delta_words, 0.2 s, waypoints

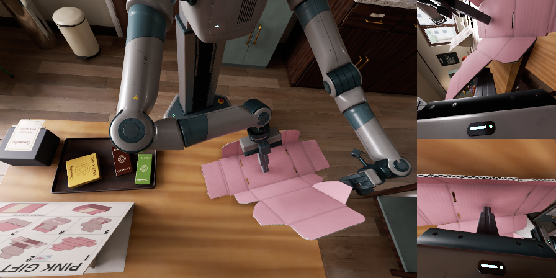R 286 663 211, 38 84 -38, 92 -30 27, 0. L 435 608 100, -89 30 -33, 28 95 12, 0. Base. Camera 1482, 10 90 44, 99 -11 0

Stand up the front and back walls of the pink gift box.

R down 18 tipaway 1 tipleft 1 L left 16 up 20 away 34 cw 3 open 2 B500500500
